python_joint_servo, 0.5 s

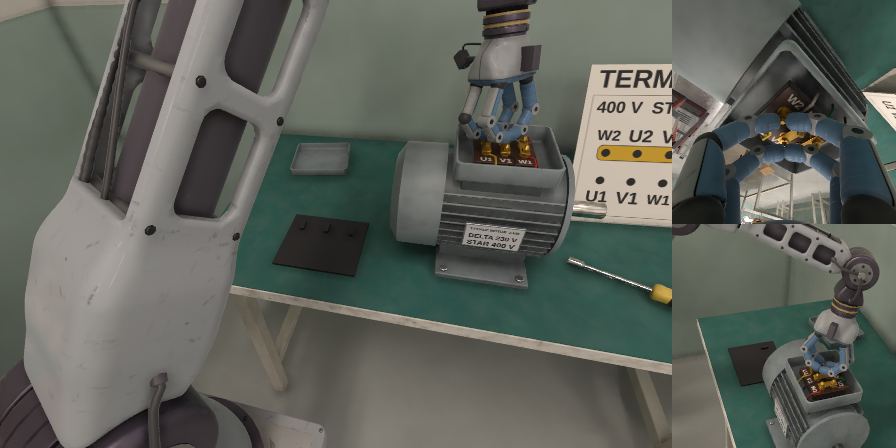R joints 26 35 77 -13 79 22, 820 -313 230, -26 -13 -96, 70 -71 -10, 5, tips 19 -11 130, 18 10 131, -18 6 130, -18 -6 130. Torso joints 305. Base. Camera 275 -214 535, 70 24 -68, 25 -96 -7
arm.servo_j([0.457, 0.608, 1.338, -0.234, 1.387, 0.388])
arm.gripper.move(0.005)
arm.move_thumb(0.019, -0.011, 0.130)
arm.move_index(0.018, 0.010, 0.131)
arm.move_middle(-0.018, 0.006, 0.130)
arm.move_ring(-0.018, -0.006, 0.130)
torso.move(0.305)
base.move(0.000, 0.000, 0.000)

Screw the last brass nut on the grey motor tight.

arm.servo_j([0.461, 0.611, 1.334, -0.220, 1.399, 0.462])
arm.gripper.move(0.008)
arm.move_thumb(0.019, -0.013, 0.130)
arm.move_index(0.018, 0.012, 0.131)
arm.move_middle(-0.018, 0.007, 0.130)
arm.move_ring(-0.018, -0.007, 0.130)
